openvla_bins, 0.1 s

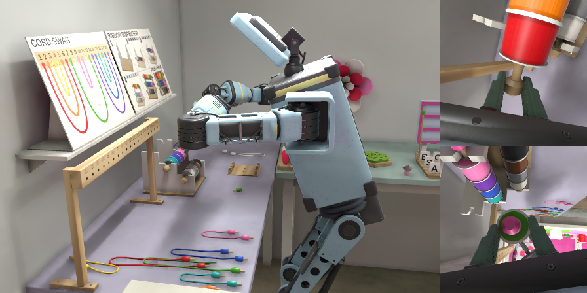R -94 -78 1835, -26 79 -55, 96 27 -7, 42. L -139 3 1620, -64 69 35, 75 65 10, 24. Base. Camera 685, -2 -96 -29

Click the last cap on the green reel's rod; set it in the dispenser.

131 124 139 129 126 127 98 128 128 128 128 128 128 0 128 128 128
